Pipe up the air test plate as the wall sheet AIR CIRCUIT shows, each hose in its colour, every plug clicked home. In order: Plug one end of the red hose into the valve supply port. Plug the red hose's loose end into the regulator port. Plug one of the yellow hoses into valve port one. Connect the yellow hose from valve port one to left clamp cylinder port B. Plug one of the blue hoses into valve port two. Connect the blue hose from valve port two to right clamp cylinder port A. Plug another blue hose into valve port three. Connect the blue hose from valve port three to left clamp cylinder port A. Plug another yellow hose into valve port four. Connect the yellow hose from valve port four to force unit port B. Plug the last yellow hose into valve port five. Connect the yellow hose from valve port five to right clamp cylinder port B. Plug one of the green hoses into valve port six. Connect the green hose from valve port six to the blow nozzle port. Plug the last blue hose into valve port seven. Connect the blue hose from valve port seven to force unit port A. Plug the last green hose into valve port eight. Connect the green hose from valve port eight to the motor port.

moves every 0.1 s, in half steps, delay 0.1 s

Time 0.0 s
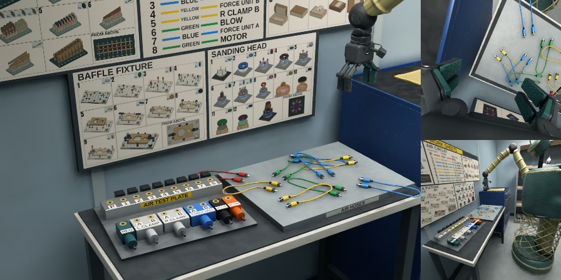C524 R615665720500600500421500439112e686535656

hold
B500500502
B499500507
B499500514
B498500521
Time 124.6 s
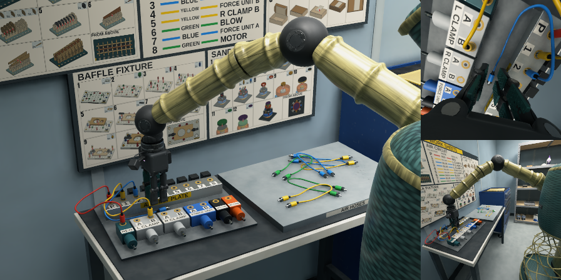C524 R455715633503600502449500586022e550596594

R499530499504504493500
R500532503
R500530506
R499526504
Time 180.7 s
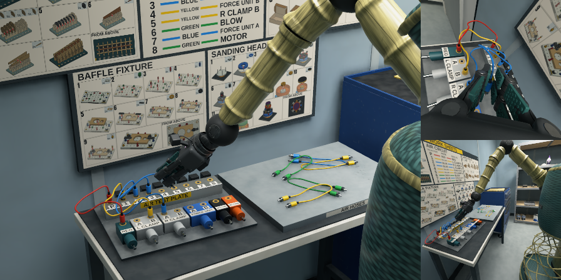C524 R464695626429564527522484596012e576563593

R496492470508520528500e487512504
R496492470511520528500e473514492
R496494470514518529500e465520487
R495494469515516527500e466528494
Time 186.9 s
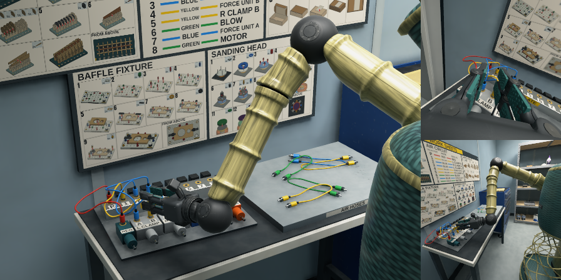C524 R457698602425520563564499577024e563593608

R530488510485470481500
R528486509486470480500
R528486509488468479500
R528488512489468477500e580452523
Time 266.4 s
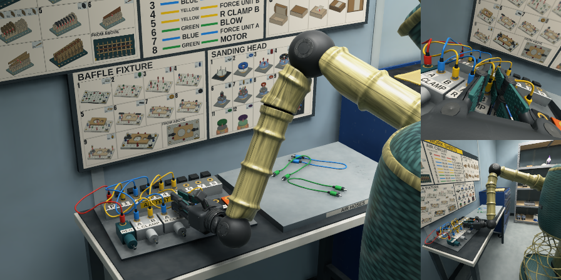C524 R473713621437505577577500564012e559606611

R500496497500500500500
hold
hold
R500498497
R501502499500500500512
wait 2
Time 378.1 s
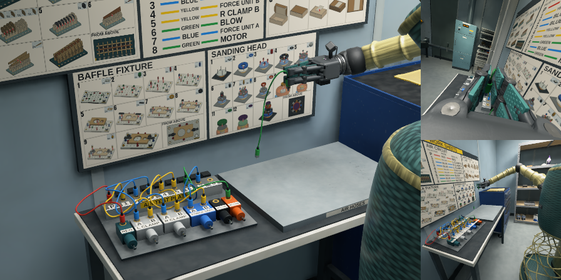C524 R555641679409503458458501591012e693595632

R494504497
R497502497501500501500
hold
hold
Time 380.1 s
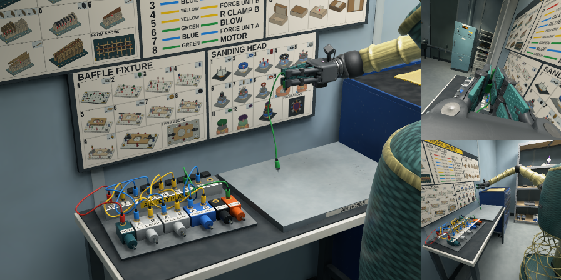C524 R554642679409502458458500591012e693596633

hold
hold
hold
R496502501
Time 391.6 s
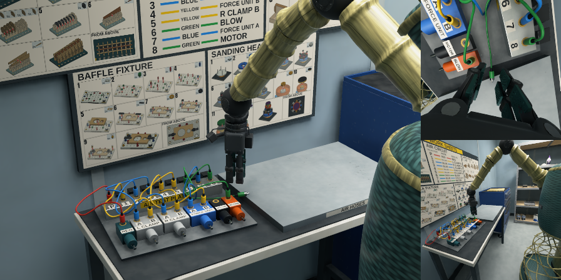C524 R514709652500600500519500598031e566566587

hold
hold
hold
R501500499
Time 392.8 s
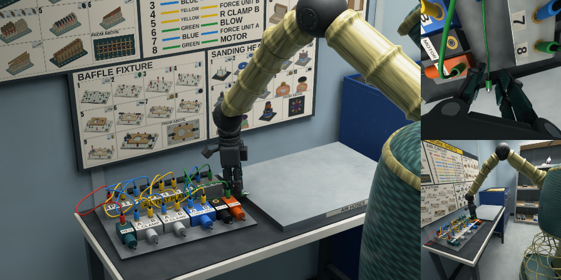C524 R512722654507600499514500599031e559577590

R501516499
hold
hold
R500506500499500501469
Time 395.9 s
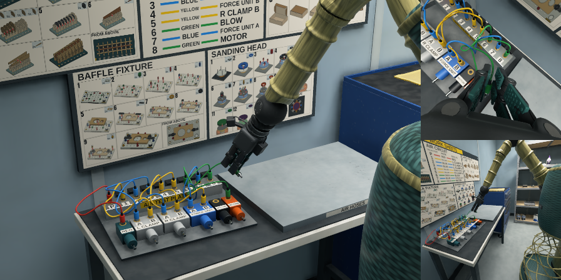C524 R511695643453581536560500580012e597548592

R499490467522510529500e541518552
R499490467522508529500e530526551
R499492467524508527500e524538560
R498494469524508527500e516550565
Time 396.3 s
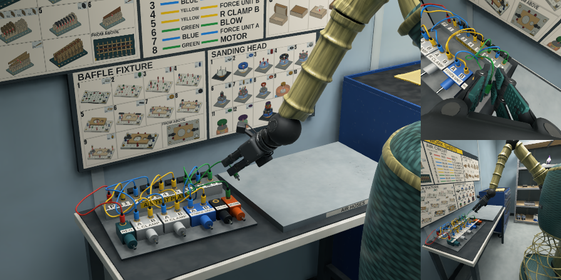C524 R511693636441562551566500575012e604553602

R496496470526510527500e492556558
R493500470526510527500e475564555
R491506470526510527500e465578556
R489512474526508525500e448580544
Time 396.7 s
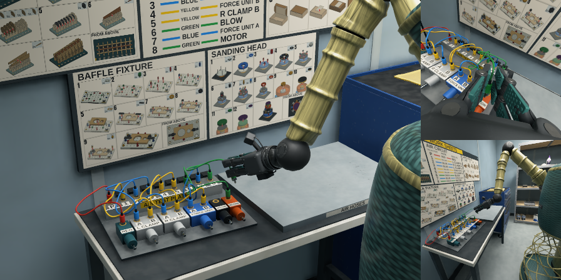C524 R510692629435539566571500570012e600566614

R488518479526508525500e441588543
R485522481525508523500e445598544
R485532493521506519500e444594531
R484538501517504514500
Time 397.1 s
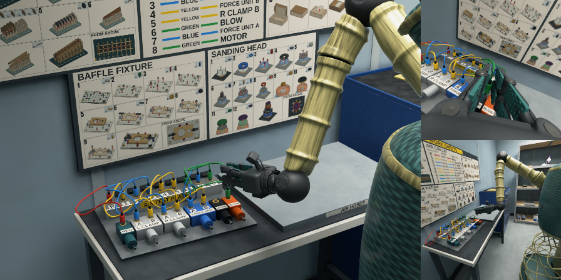C524 R508695625435516575576500565012e589585622

R483542511513504510500
R481540521510504507500
R482536528
R482530531
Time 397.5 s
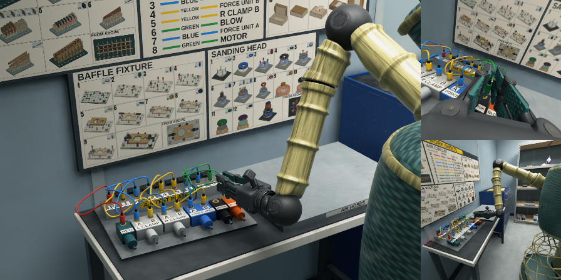C524 R504704628437504577577500563012e581597624

R484520527e493514501
R484510521
R487504512
R491500508
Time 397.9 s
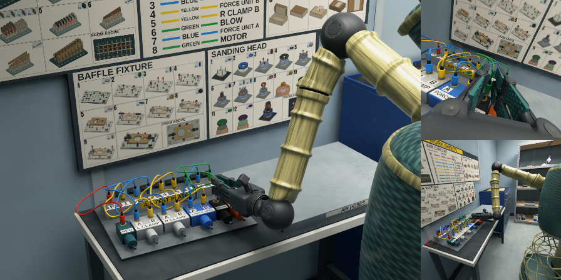C524 R500707634437504577577500563012e580599625

R497500503
hold
hold
hold
R500504500
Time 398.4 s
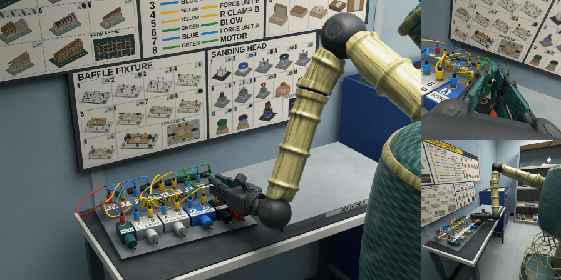C524 R500707635437505577577500563012e580599625

R501510499
R501514499
R500514500
R500512500
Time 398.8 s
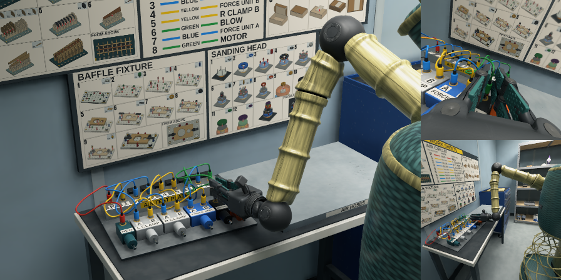C524 R500710634437504577577500563012e580601626

R500514500
R500516500
R500520500
R499524501e492512500
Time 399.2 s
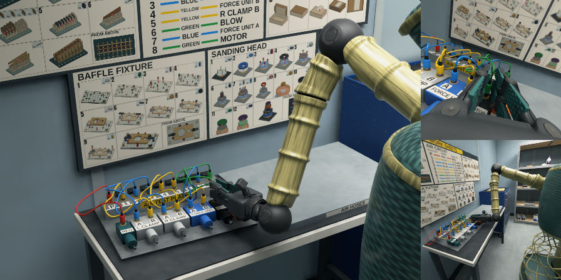C524 R500711634437503577577500563012e579604626

R499526501e492512500
Re494510500
hold
R501508501
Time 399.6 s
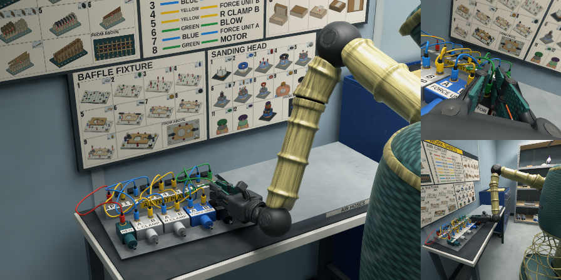C524 R500712634437502577577500563012e578605626

R501500501
R500496500
R500494500
hold
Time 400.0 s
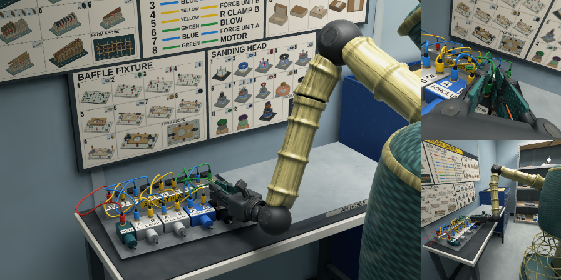C524 R500712635437505577577500563012e579603626

hold
R501498499
R501502499501500501513
hold
hold
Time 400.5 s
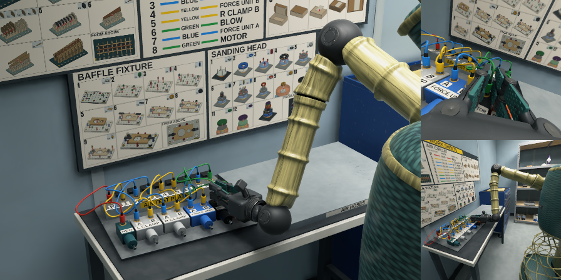C524 R500712635437504577577500563023e579604626

hold
hold
R504500496
R509496489
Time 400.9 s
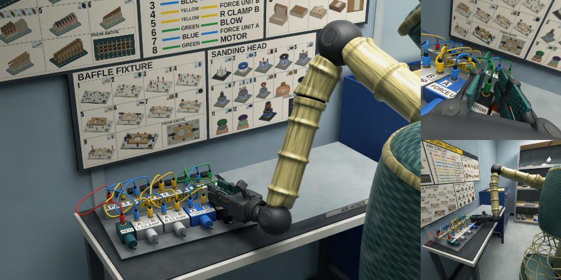C524 R500713634437504577577500564025e579604626

R513484482e500486494
R517470478500500500503e506470492
R520452475497500497500e521450491
R522434474494500494511e538430488
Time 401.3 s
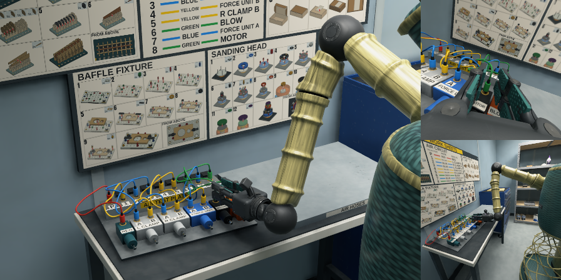C524 R504706630436506577577500564028e581597625

R522416474489500491500e558406483
R519404476485500487511e580390476
R519398476481500483500e597380468
R522396476475500480513e611376457
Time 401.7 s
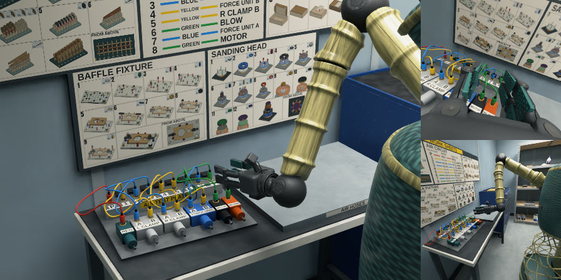C524 R509687624438520576577500564048e597575619

R520396475474500478500
R519400473474500478508
R517416478478500483500
R512432483482500487503e573432446
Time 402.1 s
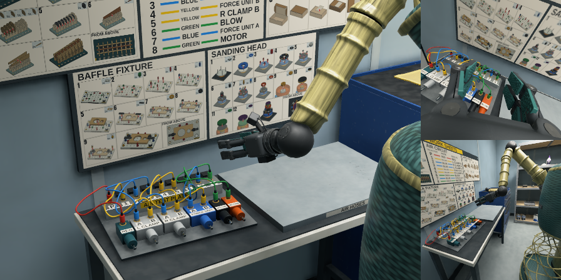C524 R513666619442542570577500564067e621553608

R507452490486500488500e548452454
R504470493492500491500
R503486497
R500496500
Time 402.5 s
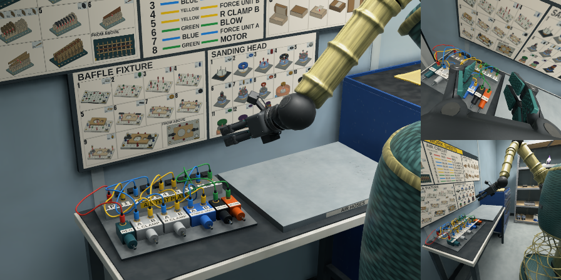C524 R515659617445550567577500564070e628545601

hold
hold
hold
hold
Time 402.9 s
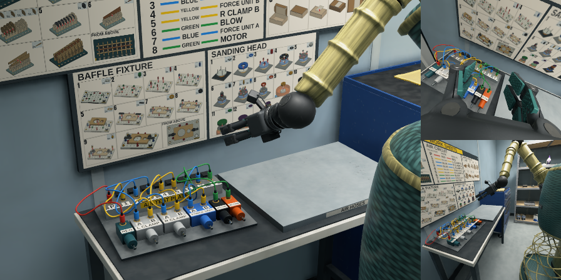C524 R515659617445550567577500564070e628545601

hold
hold
hold
hold
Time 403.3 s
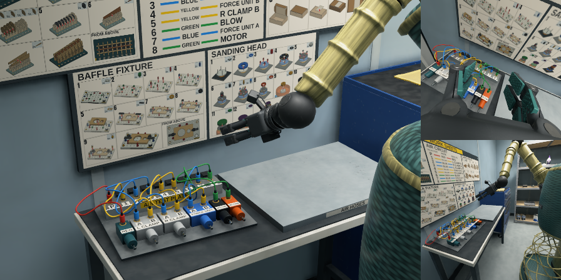C524 R515659617445550567577500564070e628545602

hold
hold
hold
hold
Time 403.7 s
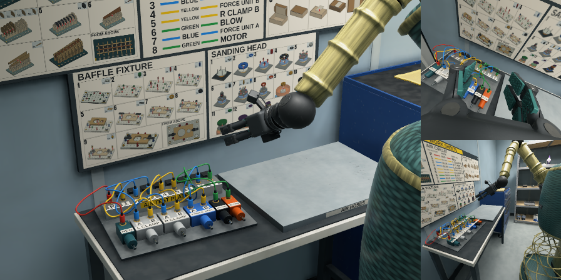C524 R515659617445550567577500564070e628545602

done
